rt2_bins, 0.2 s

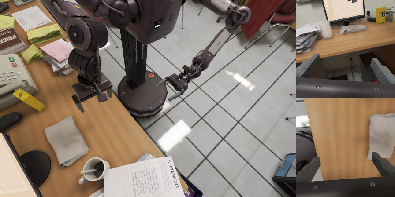R 270 -476 210, -1 -14 -99, 0 -99 14, 110. L 359 -158 79, -9 -99 -14, -96 12 -25, 110. Camera 577 -499 712, -33 34 -88, 64 77 6

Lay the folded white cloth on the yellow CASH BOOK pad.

1 128 128 128 128 128 128 1 128 128 128 128 128 128 0
